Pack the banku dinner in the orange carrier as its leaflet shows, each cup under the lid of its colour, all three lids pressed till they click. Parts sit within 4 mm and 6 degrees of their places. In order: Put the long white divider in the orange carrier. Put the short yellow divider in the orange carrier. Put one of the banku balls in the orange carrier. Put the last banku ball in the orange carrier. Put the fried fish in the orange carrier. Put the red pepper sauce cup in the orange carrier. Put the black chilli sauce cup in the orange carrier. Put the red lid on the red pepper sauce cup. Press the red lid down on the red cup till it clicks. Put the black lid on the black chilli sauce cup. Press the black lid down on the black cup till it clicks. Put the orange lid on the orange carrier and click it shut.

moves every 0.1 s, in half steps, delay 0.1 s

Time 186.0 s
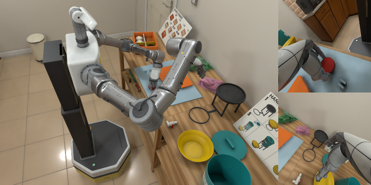C546 R567670445500600501596500529103t509490633i525612635m507613635r489613631e508646362 L526762519500600497523503597036t512488634i516419635m507453576r489456568e472725602

L499466498t501486499m500500497r500500497
L499442498t501486499m500500497r500499497
L498422501t501486499m500500497r500499497
L497412505t500486499m500500497r500499497
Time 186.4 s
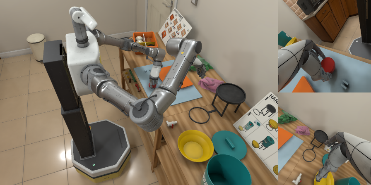C546 R567670446500600501596500529103t509490633i525612635m507613635r489613631e508646362 L526755519500600497523503597036t512488634i516419635m507453572r489456564e474722603

L494412512501496502500t500486499m500499497
L491420537501488502500t500486499r500499498
L488434563498482501500t500486499m500499498
L482462588498476501500t500486499m500499499r500499499
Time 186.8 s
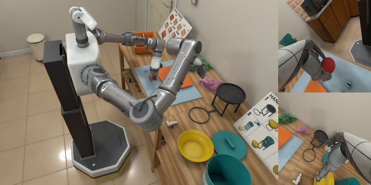C546 R567670445500600501596500529103t509490633i525612635m507613635r489613631e508646362 L526736522500600498519502598036t512488634i516419635m507452569r489455561e477713607

L478486601498472501500t500487499
L477500607500470500500t500487499
L476504608500470500500t500487499i501514498
L476504608501468502500t500491498i501509498
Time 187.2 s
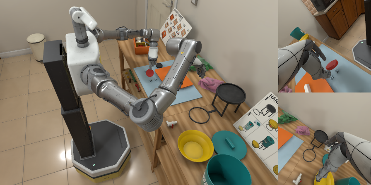C546 R567670446500600501596500529103t509490633i525612635m507613635r489613631e508646362 L522732543501600497499503600021t514478634i517430634m507451568r489454560e461710622

L499498496500502500500t500503501i499494502m500502513r500503511
Lt500502501i499495502
Lt500499501i499498502
Lt501495500
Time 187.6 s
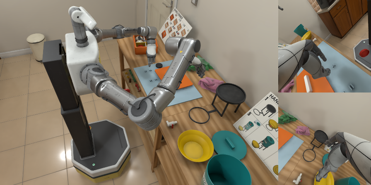C546 R567669446500600501596500529103t509490633i525612635m507613635r489613631e508646362 L521732548501600497494503600018t514475634i517429635m507454578r489457569e456709625

Lt501494500i500504500r500500501
Lt501495500i500505500
Li500505500
Lt500497500i500505500
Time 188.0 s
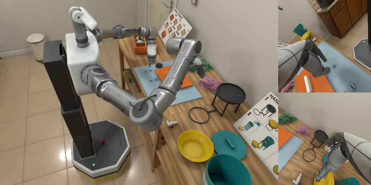C546 R567670446500600501596500529103t509490633i525612635m507613635r489613631e508646362 L521732548501600497494503600009t515469634i517434635m507453580r489457571e456709625

Lt501497500i501505500
Lt501496500i501505500
Lt501496500i501505500
Lt500496501i500505500
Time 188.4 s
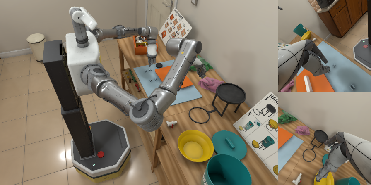C546 R567670446500600501596500529103t509490633i525612635m507613635r489613631e508646362 L521732548501600497494503600002t516465634i518440636m507453581r489457571e457709625

Lt500496501
Lt501495500
Lt501493500
Rr499486501 Lt500497499i500502499
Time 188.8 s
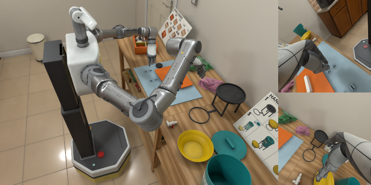C546 R567670446500600501596500529103t509490633i525612635m507613635r489613631e508646362 L521732548501600497494503600000t517460635i518444636m507453581r489457571e457709625

Rr499458493 Lt501493498i501507498m500500498r500500499
Ri501500500r500436464 Lt501488496i502512496m500500496r500500497
Rr501451446 Lt501486495i502514495r500500497
Rr502478456 Lt501487495m500500496r500500497
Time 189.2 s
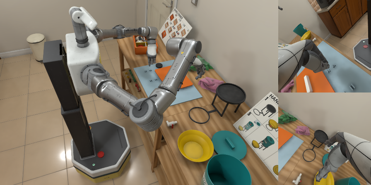C546 R567670446500600501596500529103t509490633i525612635m507613635r487565620e508646362 L521732548501600497494503600000t517457635i518445635m507453578r489457570e457709625

Lt501492498i501506498m500500497r500500497
Rr501499493 Lt501492498m500500497r500500497
Rr500500495 Lt501492498m500499498r500499498
Lt501493498i501503499m500499500r500499500
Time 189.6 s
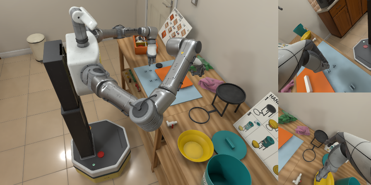C546 R567670446500600501596500529103t509490633i526612635m507613635r489543575e508646362 L521732548501600497494503600000t517458635i518446635m507453574r489457566e457709625

R495502497500502500500t501505501i500497501m500497500 Lm500500502r500500502
R486510485500508500500t501508501i500493501m500494500 Lt501494498m500500503
R477522467500518500500t502510500i500490500m500491500 Lt501495499i500502500m500500503r500500502
R468540446500530500500t501503500i500491499m500495500 Lm500500503r500500502
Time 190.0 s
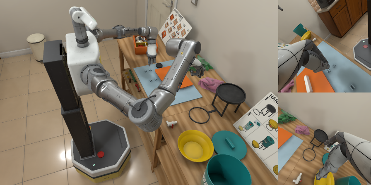C546 R566671444500600501596500526097t509495634i526608636m506610635r489543572e507646361 L521732548501600497494503600000t517458635i519446635m507453575r489456567e457709625

R461554431500540500500t500503500i500498499m500495500 Lt502485495i502512495m500500501r500500501
R455558426500544500500t500501500m501500500 Lt502485495i502514495m500500497r500500497
R452560423500546500500t500508500i500498500m500497500r500500499 Lt502486495i502514495
R455560423498544501500t500499500i500498500m500499500 Lt502486495m500500497r500500497
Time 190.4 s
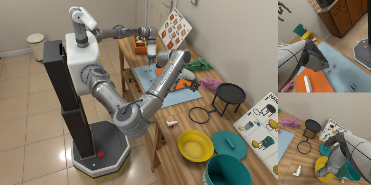C546 R559682430500600502600500499085t510500634i526601635m507603635r489543572e493643353 L521732548501600497494503600000t517456635i519445636m507453576r489456568e456709625

R455560423498544501500t500501500i500498500 Lt501492497i501507497m500500497r500499497
R453560420498546501500t500499500i500501500m500498500 Lt501496499i500503499m500500498r500499499
R451562421498546501500 Lt500498500i499499500m500500502r500500502
R447564430498548501500 Lm500500505r500501505
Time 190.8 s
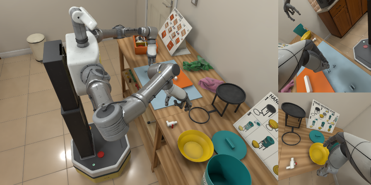C546 R550696413501600502594500466081t511503634i526599635m507601635r489543571e476637348 L521732548501600497494503600000t517458635i519446635m507453572r489455564e457709625

R445568439498550501500 Lm500500505r500501505
R446574448497550500500i500499500 Lt501496499m500500504r500501504
R447580458497550500500
R443586466498552501500 Lm500500502r500500502
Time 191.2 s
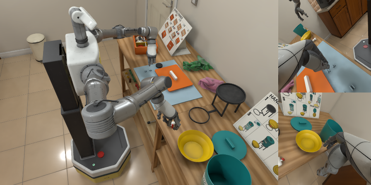C546 R539711399502600501575500434081t511503634i526600635m507600635r489543571e469634348 L521732548501600497494503600000t517458636i518446635m507453578r489457569e457709625

R440590476498552501500
R439594487498552501500
R441596496498552501500
R442594500500552503500
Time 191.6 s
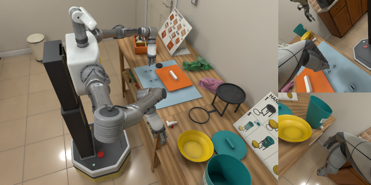C546 R526731393502600501544500410080t511503634i526599635m507600635r489543571e478641347 L521732548501600497494503600000t517458636i518446635m507453580r489457571e457709625

R441592503500550503500
R441594506498550501500e560590512
R442596507498550501500e554590514
R444594506498550501500
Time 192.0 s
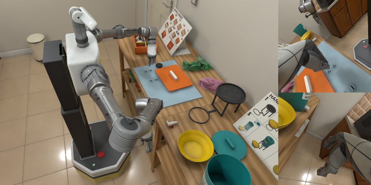C546 R514752392502600500507500400080t511503634i526599635m507600635r489543571e491659348 L521732548501600497494503600000t517458636i518446635m507453580r489457571e457709625

R441592506498552501500
R438588508500552500500
R437584511500552500500
R438584515501552502500
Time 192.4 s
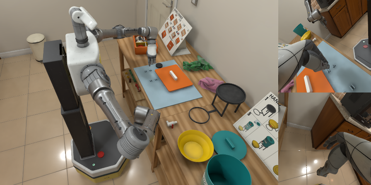C546 R502772393501600499469499405080t511503634i526599635m507600635r489543571e496677350 L521732548501600497494503600000t517458636i518446635m507453580r489457571e456709625

R439584523501552502500
R439578530500552500500
R439574535500552500500
R437570539503550500500
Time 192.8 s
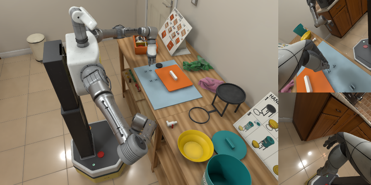C546 R488791398501600498435499424080t511503634i526599635m507600635r489543571e495694352 L521732548501600497494503600000t517458636i518446635m507453580r489457571e457709625

R438568544503550500500
R437560549500550500500
R440554553500550500500
R439552555502548499500
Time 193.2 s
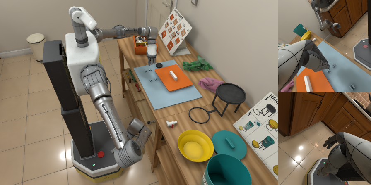C546 R474806407500600498411499454080t511503634i526599635m507600635r489543571e490709355 L521732548501600497494503600000t517458636i518446635m507453580r489457571e457709625

R439552555502548499500
R438554554503548500500
R440554553503550500500e455546507
R441554551502550499500
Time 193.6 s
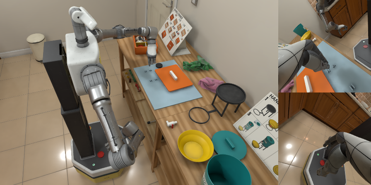C546 R461818419499600498401499490080t511503634i526599635m507600635r489543571e481722357 L521732548501600497494503600000t517458636i518446635m507453580r489457571e457709625

R442554553503548498500
R442554556503548498500
R439552555502548499500
R439552555502548499500
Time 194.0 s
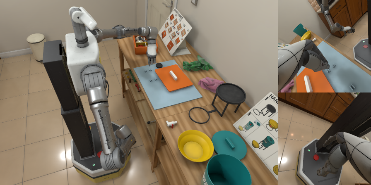C546 R448830431499600498404499527080t511503634i526599635m507600635r489543571e469732360 L521732548501600497494503600000t517458636i518445635m507453580r489457571e457709625

R439554555503548498500
R439556555503550498500
R439554555500548497500
R441552554500546497500
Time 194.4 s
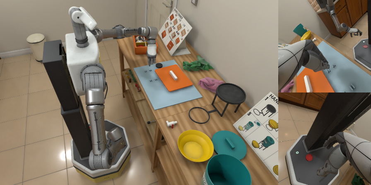C546 R435842443498600499420499560080t511503634i526599635m507600635r489543571e452742364 L521732548501600497494503600000t517458636i518445635m507453580r489457571e457709625

R449544548502542496500
R463530531502530496500
R476518519502518499500
R487512513502512499500
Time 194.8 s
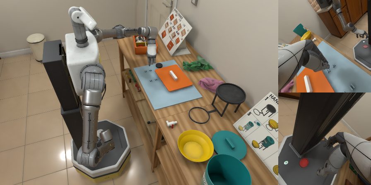C546 R424852453498600499442500581080t511503634i526599635m507600635r489543571e435747371 L521732548501600497494503600000t517458636i518445635m507453580r489457571e457709625

R492508509502508499500
hold
hold
hold
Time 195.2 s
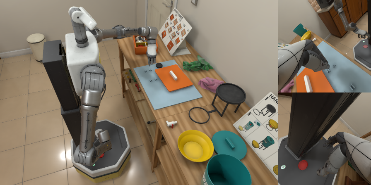C546 R422854456498600500447499585080t511503634i526599635m507600635r489543571e432748372 L521732548501600497494503600000t517458636i518445635m507453580r489457571e457709625

hold
hold
R502502499
hold
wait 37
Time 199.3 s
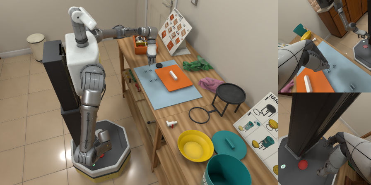C546 R422854455498600500447499585080t511503634i526599635m507600635r489543571e432748372 L521732548501600497494503600000t517458635i518445635m507453580r489457571e457709625

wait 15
Lt501493498i501503499
Lr500500499
Lt501497499i499500500
Li499500500
Lt501496499i500501500r500500501
Lt502486496i502512496m500500497r500499497
Lt501486496r500500497
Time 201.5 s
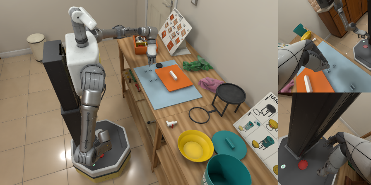C546 R422854455498600500447499585080t511503634i526599635m507600635r489543571e432748372 L521732548501600497494503600000t517457635i518444636m507453580r489457571e457709625

Lt501489497i502510497m500500496r500500497
Lt501495498i501504499m500500497r500499497
Lt500497499i500501500m500500499r500499500
Lm500500502r500500502
Lt501490497i501508497m500500502r500501502
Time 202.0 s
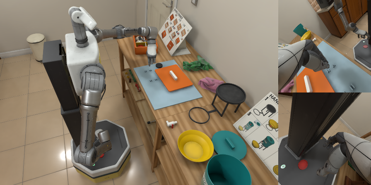C546 R422854455498600500447499585080t511503634i526599635m507600635r489543571e432748372 L521732548501600497494503600000t517457635i518444636m507453575r489455566e457709625

Lt501490497m500500499r500500499
Lt501497499i500501500m500500499r500500499
Li500499500m500500501r500500501
Lm500500503r500501503
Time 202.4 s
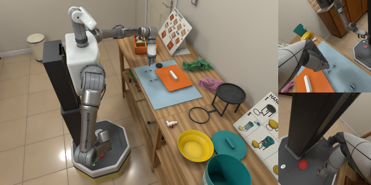C546 R422854455498600500447499585080t511503634i526599635m507600635r489543571e432748372 L521732548501600497494503600000t517458635i518446635m507453576r489456567e457709625

Lm500500503
Lr500500502
Lm500500502
Lr500500501
R499504498
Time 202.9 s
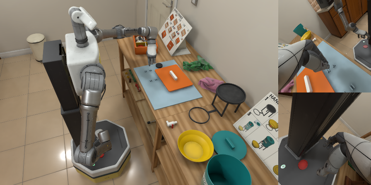C546 R422854455498600500447499585080t511503634i526599635m507600635r489543571e432748372 L521732548501600497494503600000t517458635i518446635m507453580r489456571e457709625

R499508498e504510499 Le503506500
R500514500e503516498 Le506510501
R500520500e502522499 Le507510502
R499524498e500524500 L499496498e508510501
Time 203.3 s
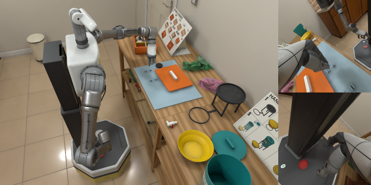C546 R422857455498600500447499585080t511503634i526599635m507600635r489543571e433750372 L521732548501600497494503600000t517458635i518446635m507453580r489457571e457710625

R499528498e500528500 Le510512503
R497532500e500534500 L497496500e510514503
R498534501e502538499 Le511518501
R500538500e502540499 Le514518502
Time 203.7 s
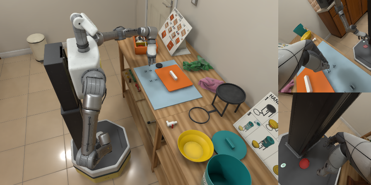C546 R422863455498600500447499585080t511503634i526599635m507600635r489543571e433756372 L521732548501600497494503600000t517458635i518446635m507453580r489457571e459713625

R500540500e500542500 Le514518502
R500542500e500542500 Le514518502
R499542498e500542500 Le514516502
R499544498e500542500 Le513516500
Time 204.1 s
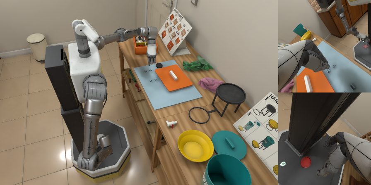C546 R422872455498600500447499585080t511503634i526599635m507600635r489543571e433765372 L521732548501600497494503600000t517458635i518446635m507453580r489457571e462717626

R499542498e500542500 Le513518500
R498540501e502542499 Le513518500
R500538500e502542499 Le513518500
R500536500e500538500 Le512516499
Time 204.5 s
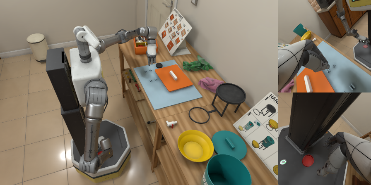C546 R422882455498600500447499585080t511503634i526599635m507600635r489543571e433774372 L521732548501600497494503600000t517458635i518446635m507453580r489457571e464720626

R499532498e500534500 Le512514499
R498530501e500530500 L499500498e509512498
R500526500e500526500 Le507512499
R500520500e500520500 Le506508498
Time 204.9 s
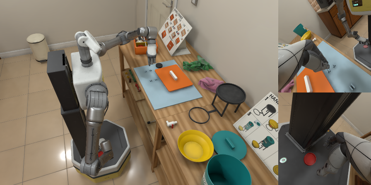C546 R422889455498600500447499585080t511503634i526599635m507600635r489543571e433782372 L521732548501600497494503600000t517458635i518446635m507453580r489457571e466723626

R499514498e502514499
R497510500e502510499
hold
hold
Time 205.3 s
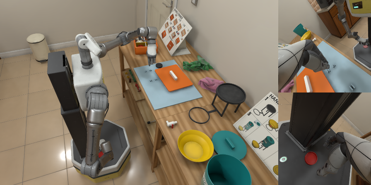C546 R422892455498600500447499585080t511503634i526599635m507600635r489543571e433786372 L521732548501600497494503600000t517458635i518446635m507453580r489457571e467725626

R500500500
hold
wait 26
R494510499499508498500t500502500i500497500m500497500
R487524500499516498500m500498500
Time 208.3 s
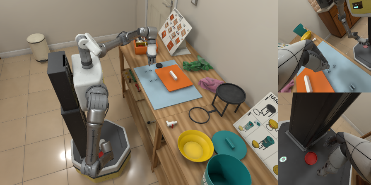C546 R422892455498600500447499585080t511503634i526599635m507600635r489543571e433786372 L521732548501600497494503600000t517458635i518446635m507453580r489457571e467725626

R481534502502522499500t500515500i499491501m500492500r500501498
R480538503502524499500t500501500i500499500m500498500r500500501
R483540501499522498500t500505500i500497500m500496500r500500501
R487538500499516498500t499494500i500503500m500502500
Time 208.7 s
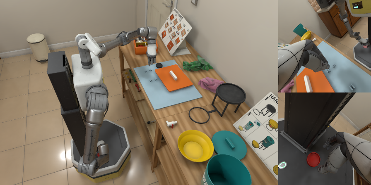C546 R419898456499600500460499592066t512511634i525593636m507594635r489544570e427787375 L521732548501600497494503600000t517458635i518446635m507453580r489457571e467725626

R492536496500508500500
R496534498502504499500
R499532498
R497528500499500498500
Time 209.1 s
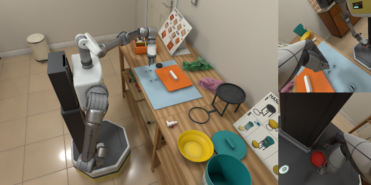C546 R417907456498600500467499595073t511506634i525595636m507596635r489543571e423790380 L521732548501600497494503600000t517458635i518446635m507453580r489457571e467725626

R497516500
hold
hold
hold
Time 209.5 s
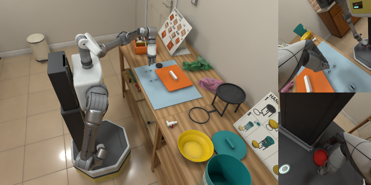C546 R417910456499600500468500595074t511506634i525595636m507596635r489543571e421791384 L521732548501600497494503600000t517458635i518446635m507453580r489457571e467725626

R500500500
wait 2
R499500498
R498502497
R498504497
hold
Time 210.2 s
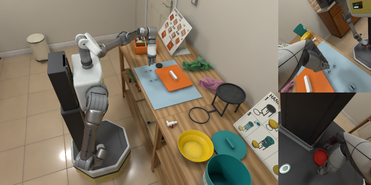C546 R417911455499600500467500595074t511506634i525595636m507596635r489543571e420791384 L521732548501600497494503600000t517458635i518446635m507453580r489457571e467725626

hold
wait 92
Ri500499500m500498500
Rt500502500i500497500m500495500
Rm500495500
